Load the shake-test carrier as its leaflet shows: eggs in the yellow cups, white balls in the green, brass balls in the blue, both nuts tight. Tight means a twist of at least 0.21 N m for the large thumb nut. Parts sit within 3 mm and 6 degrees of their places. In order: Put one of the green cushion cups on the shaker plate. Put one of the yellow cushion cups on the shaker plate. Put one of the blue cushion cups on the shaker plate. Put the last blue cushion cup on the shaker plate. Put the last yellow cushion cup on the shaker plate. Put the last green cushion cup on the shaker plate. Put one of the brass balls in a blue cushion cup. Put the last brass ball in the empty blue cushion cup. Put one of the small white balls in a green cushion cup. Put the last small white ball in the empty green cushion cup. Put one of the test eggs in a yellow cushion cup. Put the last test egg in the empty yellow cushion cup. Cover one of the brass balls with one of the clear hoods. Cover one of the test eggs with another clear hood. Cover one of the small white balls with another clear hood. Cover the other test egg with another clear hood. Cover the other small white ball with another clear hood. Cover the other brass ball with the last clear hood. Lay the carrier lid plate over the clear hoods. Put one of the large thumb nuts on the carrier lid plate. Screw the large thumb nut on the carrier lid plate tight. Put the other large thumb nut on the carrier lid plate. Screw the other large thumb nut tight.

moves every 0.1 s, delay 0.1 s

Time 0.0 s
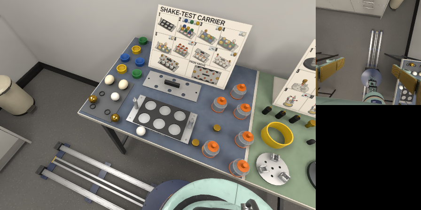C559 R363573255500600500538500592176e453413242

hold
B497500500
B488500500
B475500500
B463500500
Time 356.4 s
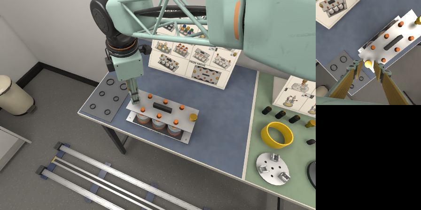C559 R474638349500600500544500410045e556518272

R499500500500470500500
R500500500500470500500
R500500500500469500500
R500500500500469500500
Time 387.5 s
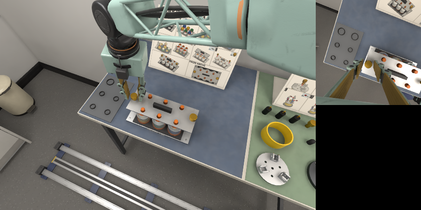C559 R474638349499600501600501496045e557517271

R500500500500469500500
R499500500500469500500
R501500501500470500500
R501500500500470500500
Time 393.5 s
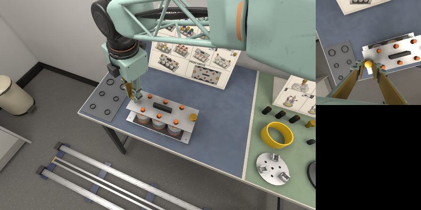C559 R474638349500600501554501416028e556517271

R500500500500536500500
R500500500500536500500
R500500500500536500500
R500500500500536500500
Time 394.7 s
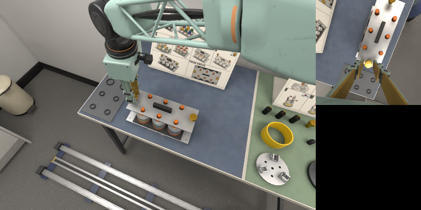C559 R474638349501600501482501402045e555518271

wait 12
R500500500499500501500
hold
hold
R500500500499500500500
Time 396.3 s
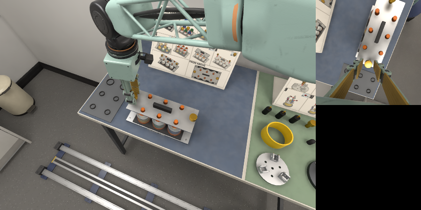C559 R474638349500600500482500402045e556518271

R500500500
hold
hold
hold
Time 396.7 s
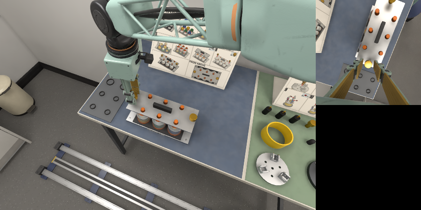C559 R474638349500600500482500402045e556519272

R500500500500498501500
R500500500500487501500
R501500500500475500500
R500500500500470500500
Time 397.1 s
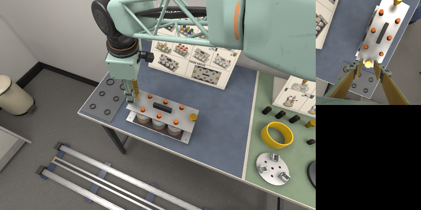C559 R474639349500600500507500400045e556518272

R500500500500469500500
R500500501500469500500
R500500500500469500500
R500500500500470500500
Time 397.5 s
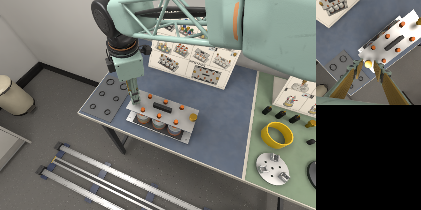C559 R474639349500600499546500411045e556518272

R500499500500470500500
R500500500500469500500
R500500500500469500500
R500500500500470500500
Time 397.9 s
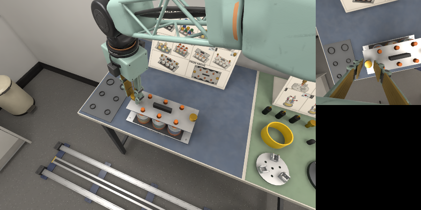C559 R474638349500600499581500441045e556518272

R500500500500470500500
R500500500500469500500
R500500500500469500500
R500500500500470500500
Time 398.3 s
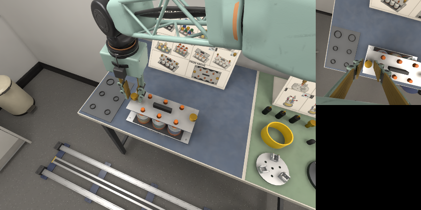C559 R474638349500600499599500484045e556518272

R500500500500470500500
R500500500500469500500
R499500500500469500500
R500500500500469500500
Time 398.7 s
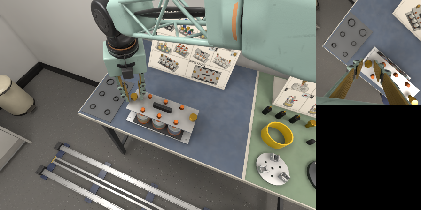C559 R474638349500600499596500529045e556519272

R500500500500469500500
R500500500500470500500
R500500500500470501500
R500500500500469501500
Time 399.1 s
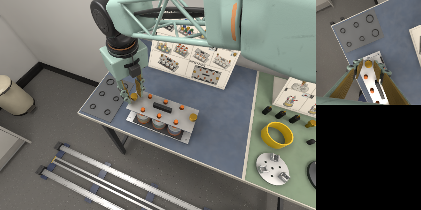C559 R474638349500600500572500569045e556518272

R500500501500469500500
R500500501500470500500
R500500500500470500500
R501500500501472500500
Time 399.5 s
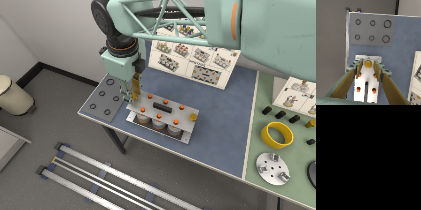C559 R474638349500600499534501594045e556519272

R500500500501482500500
hold
R500500500
hold
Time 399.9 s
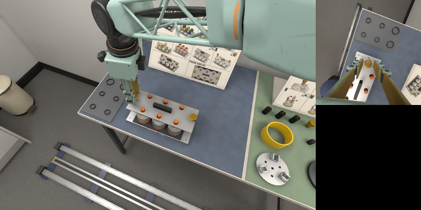C559 R474638349500600500518500598045e556518272

R500500500500500500500
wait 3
R500500500500500500460
R500500500500500500460
R500500500500500500460
R500500500500500500460
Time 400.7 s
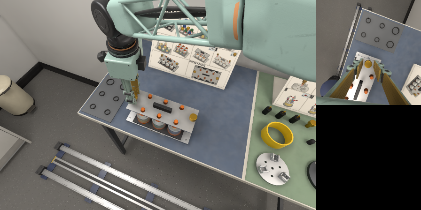C559 R474638349500600500518500598030e556518272

hold
hold
hold
hold
R500500500
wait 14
R500500500500508500500
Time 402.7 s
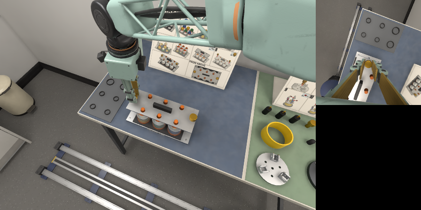C559 R474638349500600500519500598028e556518272

R500500500500523500500
R500500500500533500500
R500500500500536500500
R500500500500536500500
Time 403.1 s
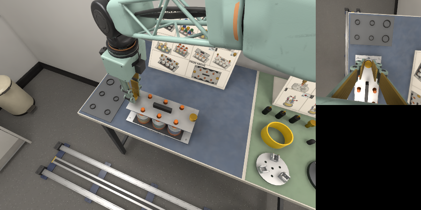C559 R474638349500600500557500582028e556518272

R500500500500536500500
R501500500499536500500
R501500500499536500500
R500500500500536500500
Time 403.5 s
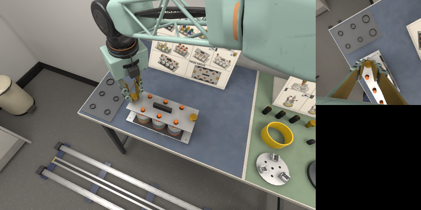C559 R474638349500600500594500534028e556518272

R500500500500536500500
R500500500500536500500
R500500500500536500500
R500500500500536500500
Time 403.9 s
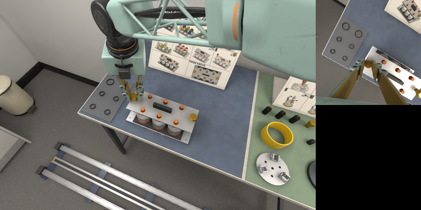C559 R474638349500600500599500488028e556518272

R500500500500536500500
R500500500500536500500
R500500500500536500500
R500500500500536500500
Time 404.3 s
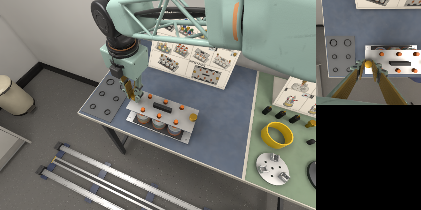C559 R474639349500600500578500438028e556518272

R500500500500536500500
R500500500500536500500
R500500500500536500500
R500500500500536500500
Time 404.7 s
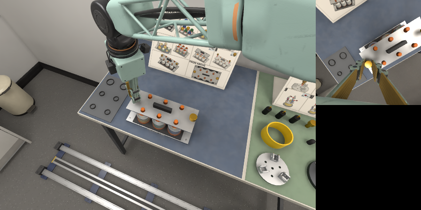C559 R474639349500600500529500404028e556518272

R500500500500536500500
R500500500500536500500
R500500500500529500500
R500500500500515500500
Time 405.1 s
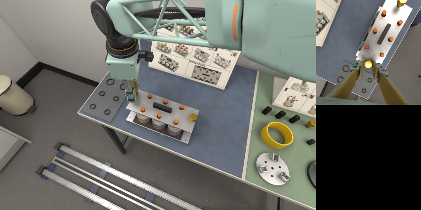C559 R474639349500600500485500401028e556518272

hold
hold
R500500500500500500516
hold
hold
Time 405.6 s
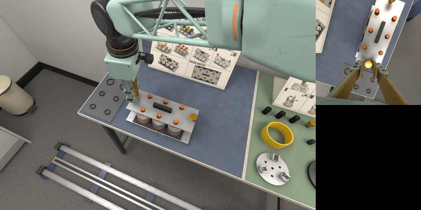C559 R474639349500600500482500402032e556518272

hold
hold
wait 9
R500500500500500500460
R500500500500500500460
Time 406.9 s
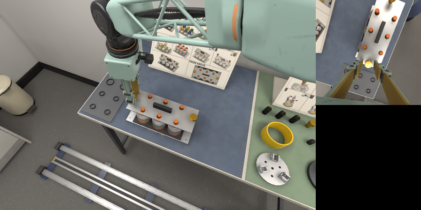C559 R474639349500600500482500402045e556518272

R500500500500500500460
R500500500500500500460
R500500500500500500470
hold
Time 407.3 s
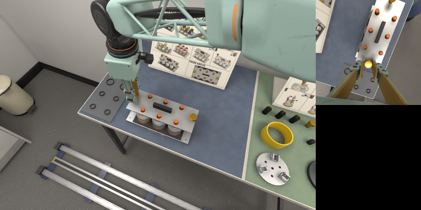C559 R474639349500600500482500402028e556518272

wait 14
R500500500500500500516
hold
hold
hold
hold
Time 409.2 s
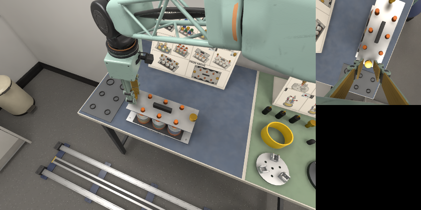C559 R474639349500600500482500402045e556518272

hold
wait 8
R500500500500494500500
R500500500500482500500
R500500500500473500500
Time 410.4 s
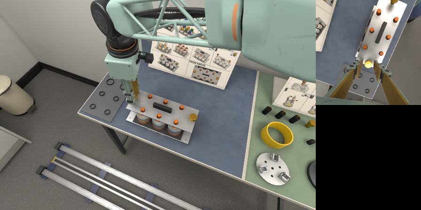C559 R474639349500600500493500400045e556518272

R500500500500469500500
R500500500500469500500
R500500500500469500500
R500500500500469500500
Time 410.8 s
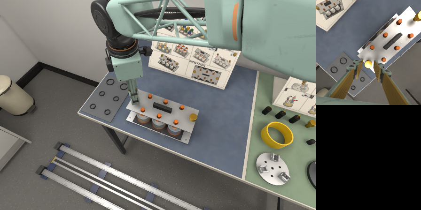C559 R474639349500600500539500408045e556518272

R500500500500469500500
R500500500500470500500
R500500500500470500500
R500500500500469500500
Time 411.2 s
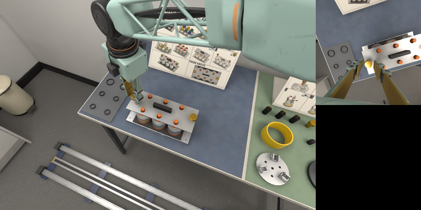C559 R474639349500600500580500440045e556518272

R500500500500469500500
R500500500500470500500
R500500500500470500500
R500500500500469500500
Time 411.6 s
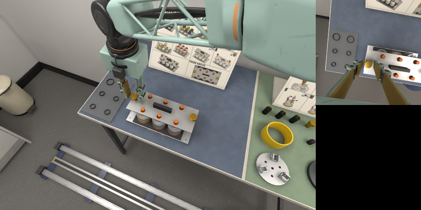C559 R474639349500600500597500476045e556518272

R500500500500469500500
R500500500500469500500
R501500500500469500500
R501500500500470500500
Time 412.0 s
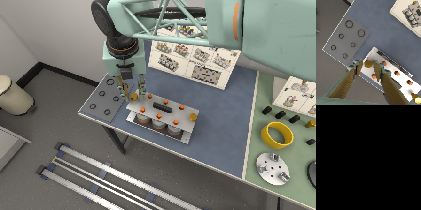C559 R474639349500600500596500528045e556518272

R500500500500470500500
R499500500500469500500
R500500500500469500500
R500500500500470500500
